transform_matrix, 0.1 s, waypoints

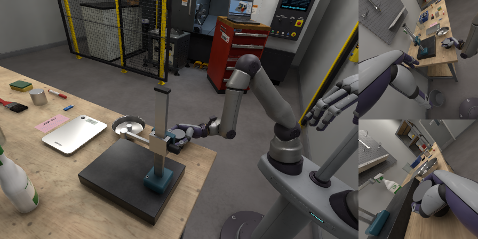R 520 -433 947, 92 36 -14, 36 -93 0, 18, tips 17 32 134, 24 69 136, 6 63 136, -14 73 133. L 318 -43 1257, 0 0 -100, -86 51 0, 106, tips 17 12 136, 28 -115 137, 6 -116 138, -18 -116 134. Camera 870 29 1496, -51 -63 -59, -82 57 9
right matrix: 0.134 0.362 0.923 0.520 0.048 -0.932 0.359 -0.433 0.990 -0.004 -0.142 0.947; gripper: 0.018; thumb: 0.017 0.032 0.134; index: 0.024 0.069 0.136; middle: 0.006 0.063 0.136; ring: -0.014 0.073 0.133
left matrix: -0.506 -0.862 0.000 0.318 -0.862 0.506 0.000 -0.043 0.000 0.000 -1.000 1.257; gripper: 0.106; thumb: 0.017 0.012 0.136; index: 0.028 -0.115 0.137; middle: 0.006 -0.116 0.138; ring: -0.018 -0.116 0.134

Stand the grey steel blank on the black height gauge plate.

right matrix: 0.137 0.362 0.922 0.520 0.053 -0.932 0.358 -0.433 0.989 0.000 -0.147 0.959; gripper: 0.003; thumb: 0.019 0.054 0.128; index: 0.024 0.058 0.133; middle: 0.005 0.054 0.132; ring: -0.014 0.067 0.132
left matrix: -0.506 -0.862 -0.001 0.318 -0.862 0.506 -0.001 -0.043 0.001 0.000 -1.000 1.257
